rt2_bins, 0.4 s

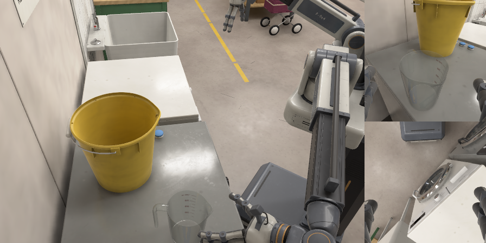R 515 10 344, 0 0 -100, 0 100 0, 126, tips 0 -75 146, 12 74 147, -12 74 147. L 113 823 187, 94 0 -35, 0 -100 0, 126, tips 0 75 145, 12 -74 147, -12 -74 147. Camera -50 1234 867, 44 -63 -64, -82 -58 1

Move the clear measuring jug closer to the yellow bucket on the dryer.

0 128 128 128 128 128 128 0 128 128 128 128 128 128 128 128 128 144 130 93 128 128 128 0 128 128 128 128 128 128 128 128 128
